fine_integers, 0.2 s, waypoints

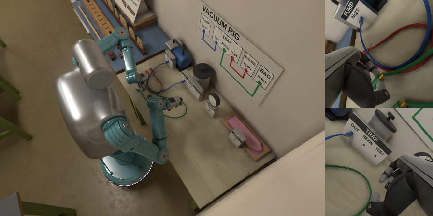R 432 -127 93, 12 0 -99, 99 2 12, 14, tips 17 26 106, 17 68 108, 6 43 74. L 359 185 17, -13 16 -98, -88 -48 4, 4, tips 18 -33 106, 18 -60 108, 7 -44 65. Base. Camera 114 -662 1179, 20 46 -87, 87 -50 -6
43158,-12718,9311,21382,21812,1357,1427,1682,2637,10596,1712,6788,10763,646,4341,7398,35934,18498,1666,-26258,15619,3051,381,1799,-3322,10588,1810,-5981,10776,651,-4426,6498,0,0,0

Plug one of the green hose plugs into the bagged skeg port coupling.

43175,-12674,9371,21365,21845,1325,1479,1682,2692,10684,1771,6844,10759,647,4331,7336,35934,18498,2666,-26266,15637,3117,24,1811,-3628,10461,1881,-5741,10644,653,-4428,6489,16,-63,-6
